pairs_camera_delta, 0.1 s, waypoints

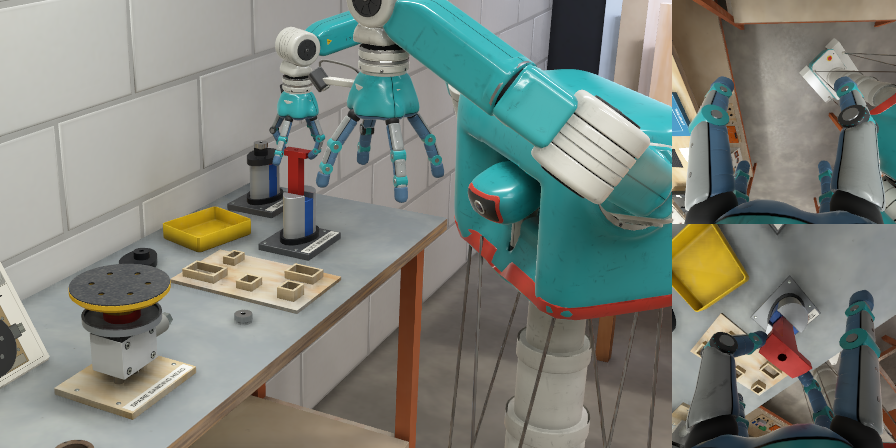R -78 -147 2044, -1 93 38, 89 18 -41, 49, tips 0 -32 122, 85 0 117, 0 31 123, -85 0 117. L 55 -61 1225, -1 93 36, -28 -35 90, 126, tips 0 73 123, 73 0 123, 0 -73 123, -73 0 123. Base. Camera 801, 1 -93 -36

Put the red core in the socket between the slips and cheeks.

R: position x=+0 y=+26 z=+11 rotation rx=-1.0 ry=+1.0 rz=+0.2 grip=-14 thumb thumb_x=+0 thumb_y=+29 thumb_z=-14 index index_x=+0 index_y=+0 index_z=+0 middle middle_x=+0 middle_y=-39 middle_z=-24 ring ring_x=+0 ring_y=+0 ring_z=+0 | L: position x=+0 y=+0 z=+0 | base forward=+0 left=+0 turn_left=+0.0
